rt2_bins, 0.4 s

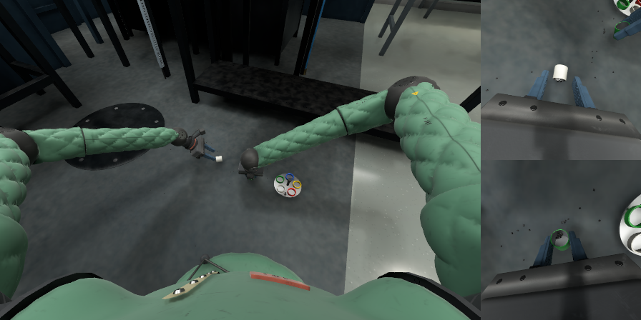R 638 -55 43, 28 -5 -96, -14 -99 1, 31. L 757 145 62, 9 -68 -73, -99 -14 0, 47. Base. Head 0 52. Camera 129 0 827, 61 0 -79, 0 -100 0

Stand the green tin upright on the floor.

0 125 139 127 120 77 103 194 128 128 128 128 128 128 146 128 128 128 128 128
